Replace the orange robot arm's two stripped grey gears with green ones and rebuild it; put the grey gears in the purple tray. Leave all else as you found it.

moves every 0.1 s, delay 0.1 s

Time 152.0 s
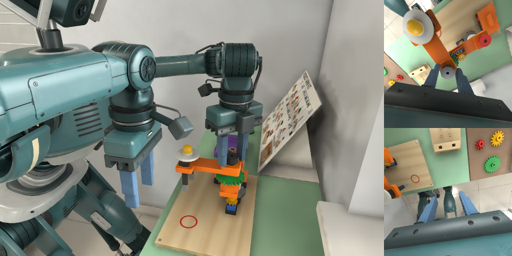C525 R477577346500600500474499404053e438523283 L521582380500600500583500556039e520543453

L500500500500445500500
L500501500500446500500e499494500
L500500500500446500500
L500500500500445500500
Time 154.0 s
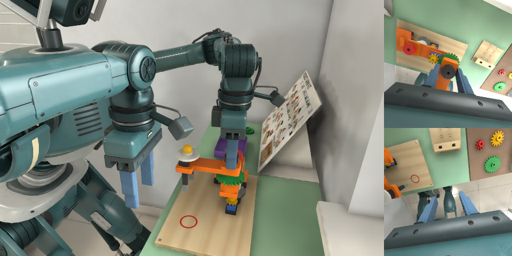C525 R477577346500600500474499404053e438523283 L521582380500600501493501400039e519532454

L500500500500446500500e498492501
L500500501500446500500
L500500500500445499500
L500500500500449499500
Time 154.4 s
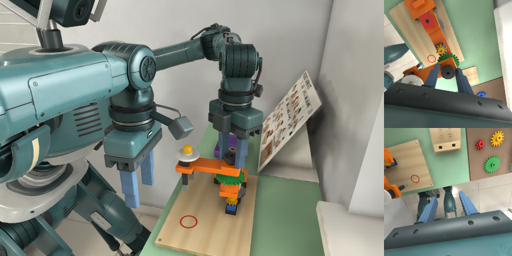C525 R477577346500600500474500404053e438523283 L521582380500600501567501426039e518529454

L500500500499468500500
L500500500
hold
L500500500500500500483
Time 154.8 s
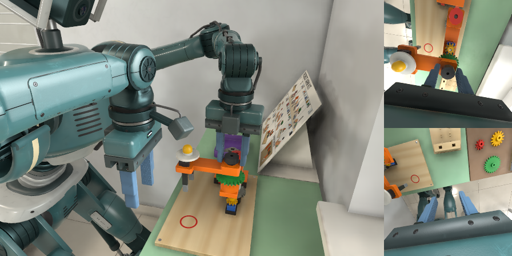C525 R477577346500600500474499404053e438523283 L521582380500600500594500466039e517528455

hold
L500500500
hold
hold
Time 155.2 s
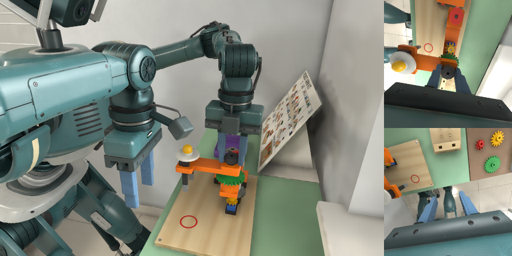C525 R477577346500600500474499404053e438523283 L521582380500600500594500466031e517528455

hold
L500500500500523500500e500500499
L500500500500545500500
L500500500500554500500
L500500500501555500500
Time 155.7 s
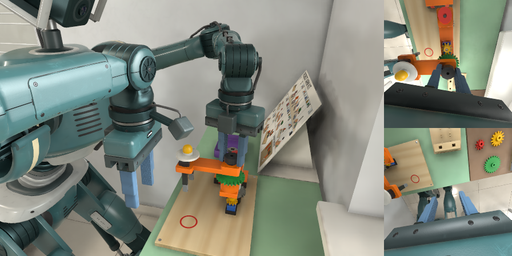C525 R477577346500600500474499404053e438523283 L521582380500600500579500438030e518529455

L500500500501554500500e501504499
L500500500500554500500
L500500500500555500500
L500500501501555500500
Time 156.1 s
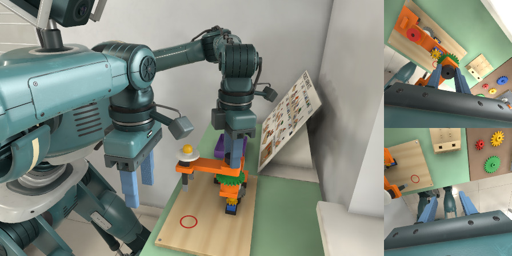C525 R477577346500600500474500404053e438523283 L521582379501600500510500400030e518532455

L500500501500555500500e501504500
L500500501500554500500
L500500501501554500500
L500501501501554500500
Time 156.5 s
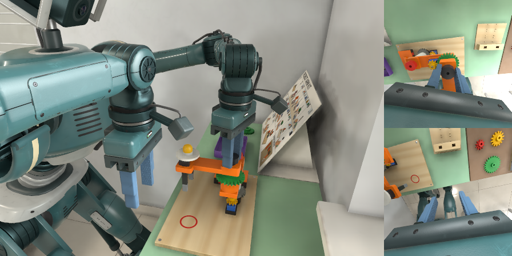C525 R477577346500600500474500404053e438523283 L521582379500600500435500424030e519534454

L500501501501555500500
L500501501501555500500e500502500
L500501501500554500500
L500501501500555500500
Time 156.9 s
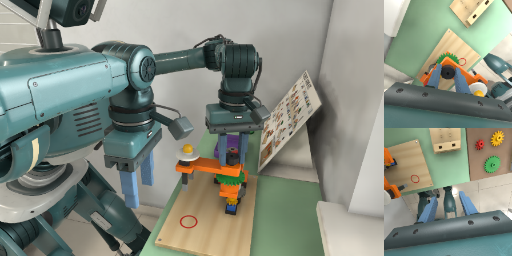C525 R477577346500600500474500404053e438523283 L520582379500600500401500485030e520537454

L500501501500555500500
L500501501500555500500e501504500
L500501501500555500500
L501501501500554500500
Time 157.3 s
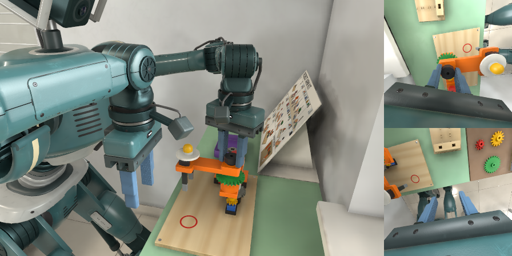C525 R477577346500600500474500404053e438523283 L520582379500600500427500569030e520539454

L501501501500555499500e500501500
L501501501500553499500
L500501500501540500500
L500500501501527500500
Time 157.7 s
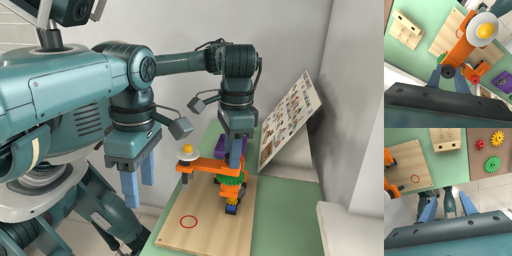C525 R477577346500600500474500404053e438523283 L521582380500600500497500600030e520540454

L500500500500490500500
hold
hold
hold
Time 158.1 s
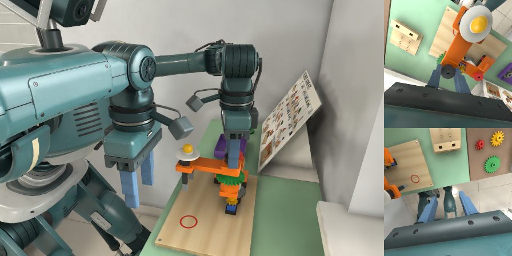C525 R477577346500600500474500404053e438523283 L521582380500600500502500600030e520541453

hold
L500500500500499500515
L500500500500499500510
hold
hold
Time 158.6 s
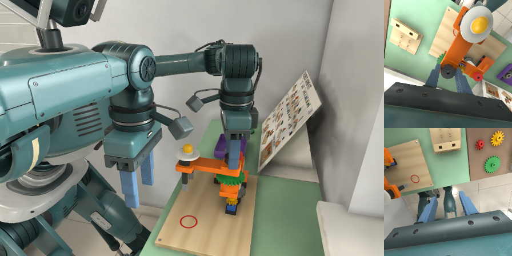C525 R477577346500600500474499404053e438523283 L521582380500600500501500600035e520541453

L500494500
L500482500
L501476504499501500506
L504479514499504500500e498481515
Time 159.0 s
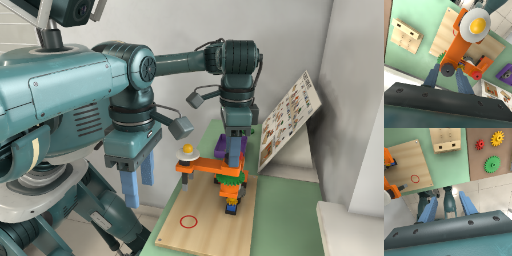C525 R477577346500600500474499404053e438523283 L521580380500600500501500600040e520539453

L508489528500507500500e498482529
L510501541500510500500e500497540
L511513546500512500500e500510545
L512522545500512500500e498516544
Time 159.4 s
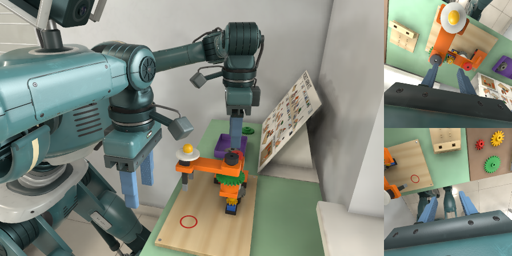C525 R477577346500600500474500404053e438523283 L524574391500600499510501599046e519534464

L510525536501510501500e497517535
L507523522501506501500e497512523
L503517511500503500500e498508512
L501510505
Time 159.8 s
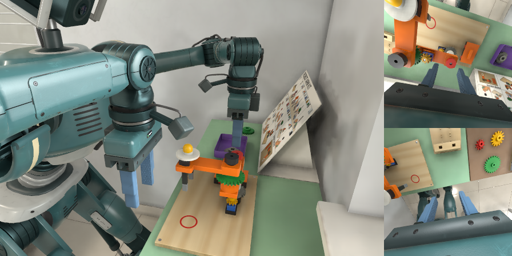C525 R477577346500600500474500404053e438523283 L528582405499600499524501597046e518541479

L501505503
L501503501
hold
hold
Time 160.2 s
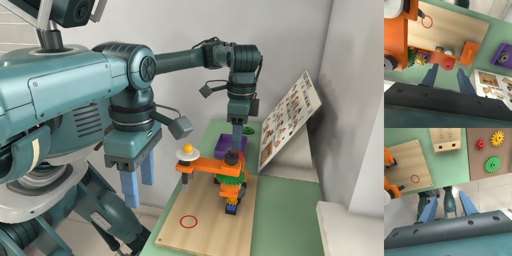C525 R477577346500600500474500404053e438523283 L528586407500600499525501597046e518542481

hold
hold
L501508500501502500500
L501517500501503500500
L500521501
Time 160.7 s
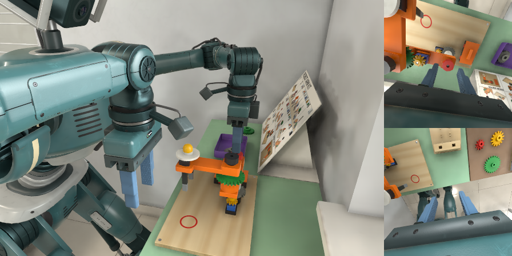C525 R477577346500600500474499404053e438523283 L529589407500600500527500596046e518543481

L499518501
L499511500
L500504500
hold
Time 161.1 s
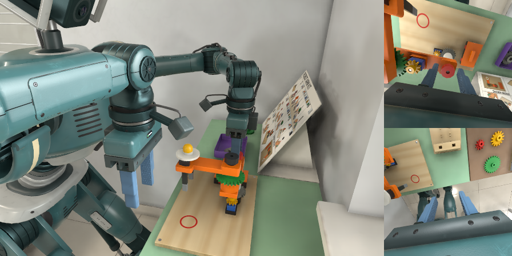C525 R477577346500600500474499404053e438523283 L528595407500600500528500596046e518547481

L500500500500500500476
L500500500
hold
hold
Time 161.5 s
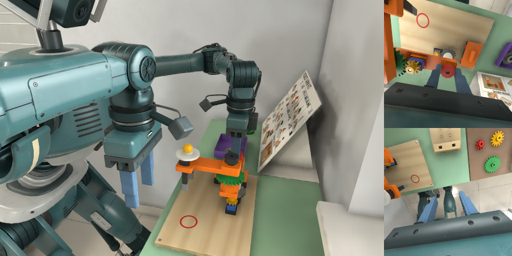C525 R477577346500600500474499404053e438523283 L528595407500600500528500596031e518547481

hold
hold
L501500500500478500500
L501500500500456500500
L501500501500447500500e500497499
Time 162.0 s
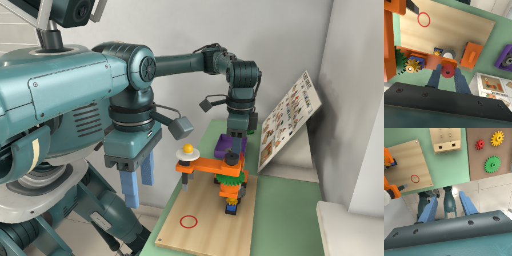C525 R477577346500600500474500404053e438523283 L528595407500600500516500599031e518547481

L501500501500446500500
L501500501500446500500
L501500501500446500500e500498499
L501500501500446500500
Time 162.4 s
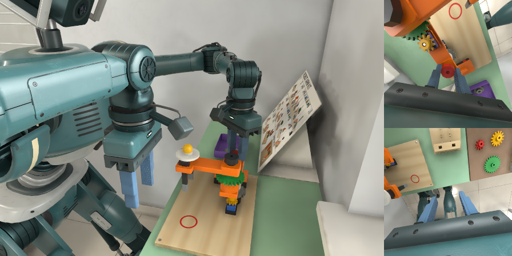C525 R477577346500600500474500404053e438523283 L528595407500600500442500581031e518546481

L500500501500446500500
L500500501500446500500e500497499
L500500501501446500500
L500501502500446500500e499494501
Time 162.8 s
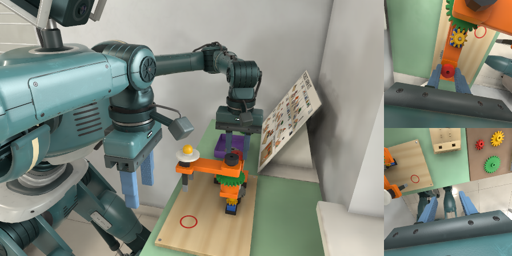C525 R477577346500600500474500404053e438522283 L528595407500600500403500525031e518545481

L500501502500446500500
L499501502501446500500
L499501502501446500500
L499501502501447500500
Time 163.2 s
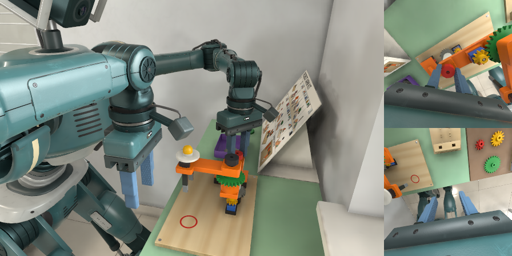C525 R477577346500600500474500404053e438523283 L529595407501600499420500440031e518544481

L499501501501447500500e500496499
L499501501500446500500
L498501501500446500500
L498501501500446501500e500497499
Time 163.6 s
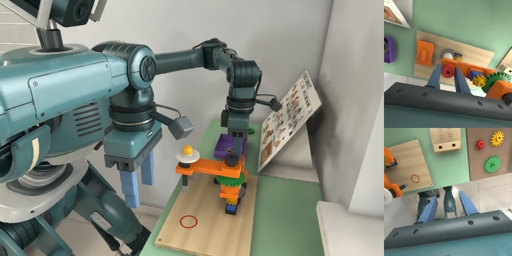C525 R477577346500600500474499404053e438523283 L529595407501600500486500401031e518543482

L498501500500447501500
L498501500500447500500
L499501500500447500500e499495501
L499501500500446500500
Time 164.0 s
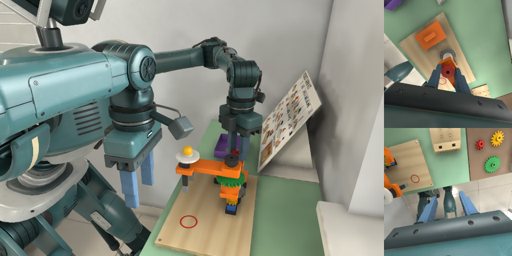C525 R477577346500600499474499404053e438522283 L529595407501600501561500421031e518542481

L499501499500449500500
L499501499500468500500
L499501499500488500514
L499501499500498500508
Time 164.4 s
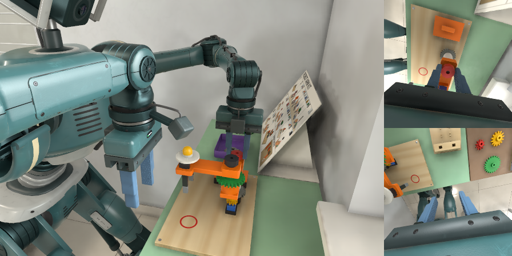C525 R477577346500600499474499404053e438523283 L529595407500600501597500476031e518540481

hold
hold
L500500500499505500500
L500500500500523500500
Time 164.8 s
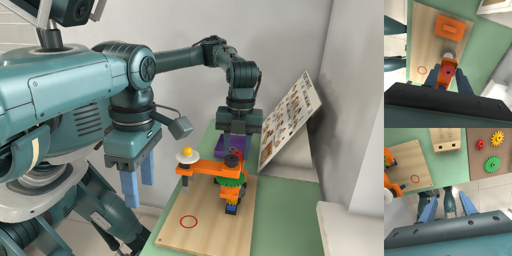C525 R477577346500600500474499404053e438523283 L529595407500600501597500477039e518540481

L500500501500542500500
L500500500500552500500e500501500
L501500500500555500500
L500500500500555500500
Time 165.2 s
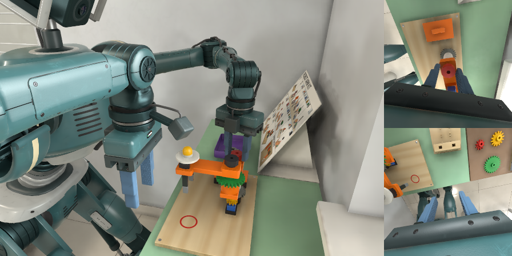C525 R477577346500600500474499404053e438523283 L529595407500600500573500432039e518541482

L500500500500554500500
L500500501500554500500e500501500
L500500500500555500500
L500500500501555500500
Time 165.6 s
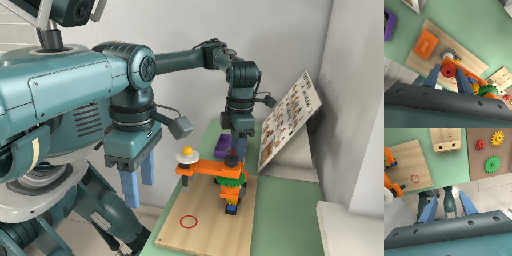C525 R477577346500600500474499404053e438523283 L529595407501600500511500401039e518543482

L500500500501554500500
L500500500500554501500e500500500
L500500500500554501500
L500500500500555500500
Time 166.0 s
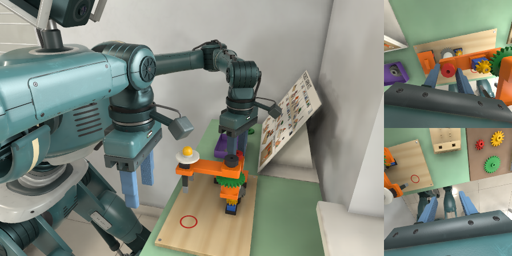C525 R477577346500600500474499404053e438523283 L528595407500600500429500430039e518544482

L500500500500555500500
L500499500500555500500
L500499500500554500500e500500500
L500500500500555500500
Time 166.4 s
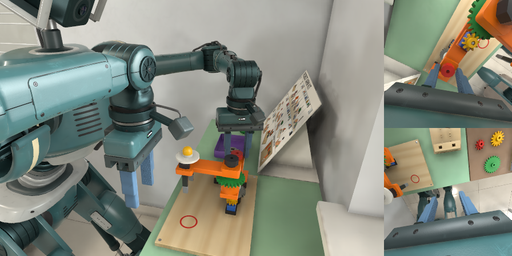C525 R477577346500600500474499404053e438523283 L528595407500600500400500504039e518545481

L501500500500555500500
L500500500500554500500e500500500
L500500500500554500500
L500500499500555500500
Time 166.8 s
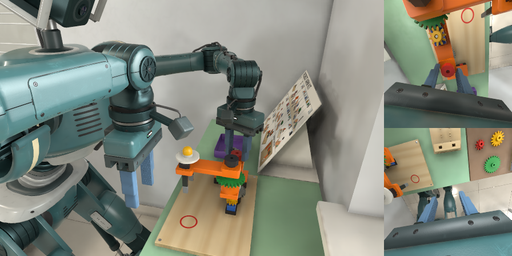C525 R477577346500600500474499404053e438523283 L528595407500600500433500575039e518546481

L500501499500555500500
L500500500500554500500e500502500
L500500501500554500500
R500500500 L501501501500554500500
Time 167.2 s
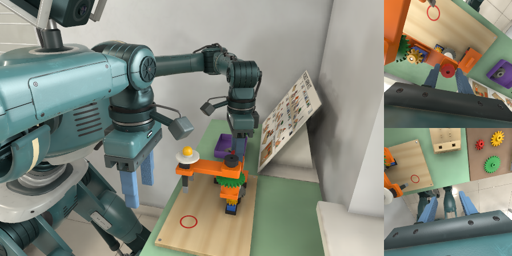C525 R477577346500600500474499404053e438523283 L528595407500600500508500600039e518547481

L500501500500555500500e500501500
L500500500500555500500
L500500500500551500500
L500501500500531500500
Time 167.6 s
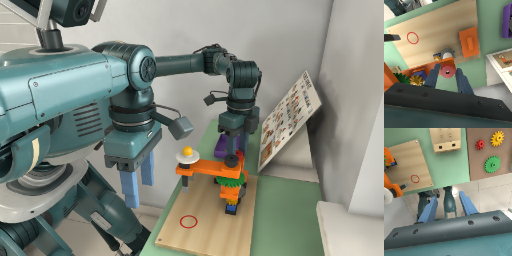C525 R477577346500600500474500404053e438523283 L529595407500600501578500563039e518548481

L500500500500512500500
hold
L500500500500500500483
hold
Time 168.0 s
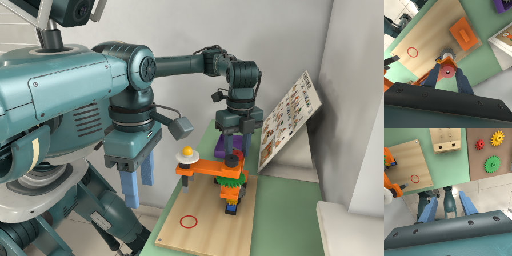C525 R477577346500600500474499404053e438523283 L529595407500600501592500538039e519548481

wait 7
L501501500
hold
hold
L501500500500477500500e500496499
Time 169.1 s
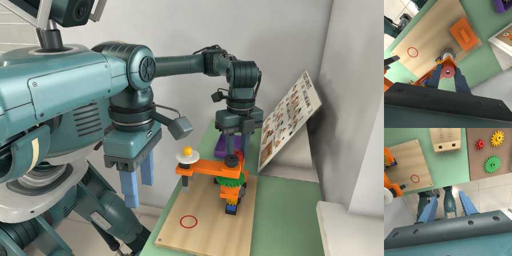C525 R477577346500600500474500404053e438523283 L529595407500600500592500538031e518548481

L501500500500455500500
L501500500500446500500
L501500500500445500500e500496499
L501500500500445500500
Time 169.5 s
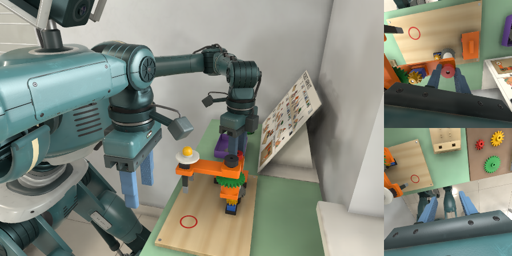C525 R477577346500600500474500404053e438523283 L529595407500600500553500585031e518547481

L501500500500445500500
L501500500500444500500
L501500500500445500500
L501500500500444499500e500497499
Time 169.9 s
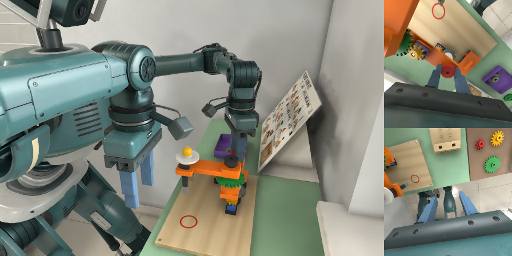C525 R477577346500600500474499404053e438523283 L528595407500600500475500597031e518547481

L501500500500444499500
L501500500500445500500
L501500500500445500500e500497500
L501500500500445500500
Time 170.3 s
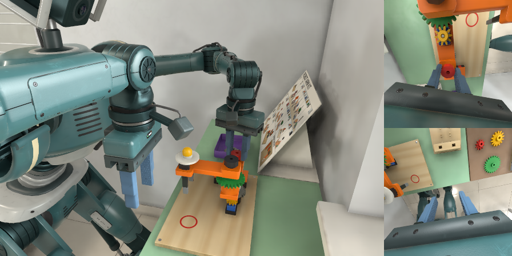C525 R477577346500600500474500404053e438523283 L528595407500600500413500549031e518546481

L500500500500445499500
L500500500500445499500e499495502
L500500501500446500500
L501500501500445500500
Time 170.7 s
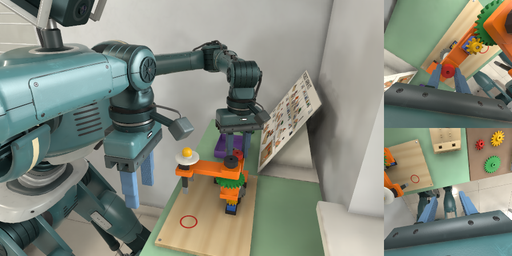C525 R477577346500600500474499404053e438523282 L528595407500600500402500480031e518545481

L501500501500445500500
L501499501500445500500e500497499
L501499501500445500500
L501499501500445499500
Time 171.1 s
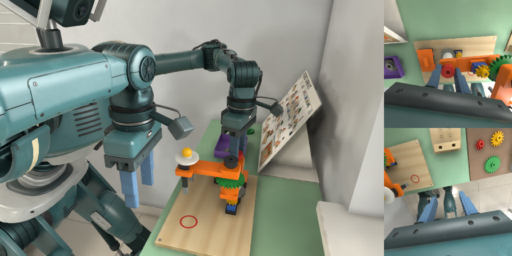C525 R477577346500600500474500404053e438523283 L529595407500600500455500411030e518544481

L501499500500446500500e499494501
L500499500500445500500
L500499501501445500500
L500499501501445500500
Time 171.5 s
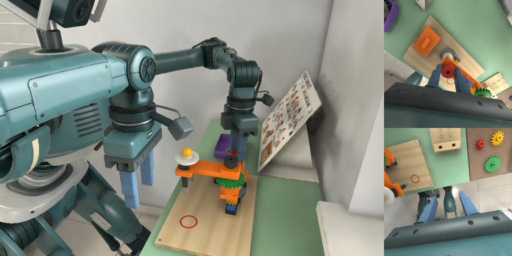C525 R477577346500600500474500404053e438523283 L529595407500600500524500403030e518542482

L500499501501445499500
L500499500501446500500e500495498
L500499500500450500500
L500499500500468500500
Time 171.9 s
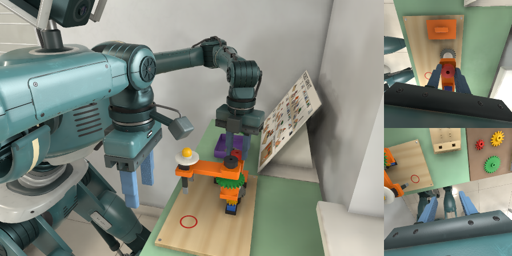C525 R477577346500600500474500404053e438523283 L529595407500600500587500450030e518541482

L500499500500488500514
L500499500500498500508
hold
hold
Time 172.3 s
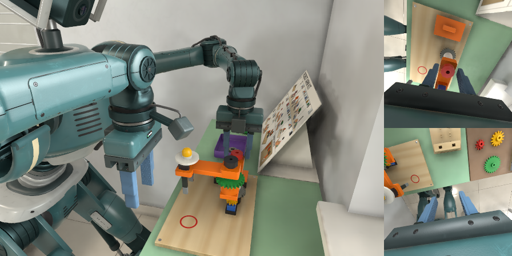C525 R477577346500600499474499404053e438523283 L529595407500600500597500477044e518541482

L500501500500504500500
L500501500500522500500
L500500500500542500500e500500500
L500500500500553500500
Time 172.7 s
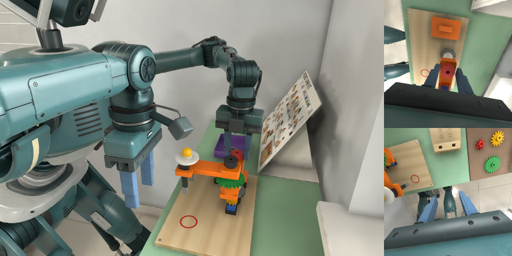C525 R477577346500600500474499404053e438523283 L529595407500600500593500464038e518541482

L501500500500555500500
L501500500500555500500
L500500500501554500500e500500500
L500500500500554500500
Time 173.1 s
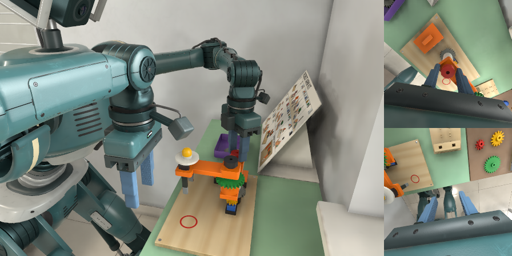C525 R477577346500600500474499404053e438523283 L529595407500600500530500405038e518542482

L500500500500554500500
L500501501500555500500
L500501500500554500500e500502500
L499500499501554500500
